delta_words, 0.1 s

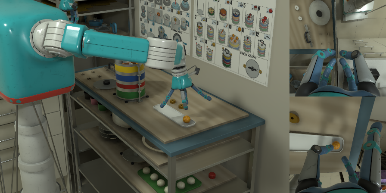R 147 655 1454, 20 98 -4, -12 -2 -99, 33, tips 0 -23 123, 92 0 112, 0 23 123, -93 0 111. L -367 448 1936, 0 100 1, -25 1 -97, 17, tips 0 15 123, 16 0 123, 0 -15 123, -15 0 123. Base. Camera 750, -1 39 92, 100 2 0

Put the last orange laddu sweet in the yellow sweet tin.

R right 4 down 5 near 4 cw 1t500500500i504500496m500500500r497500497 L right 0 close 1t500499499i500500501m500500500r500500500 B500500500
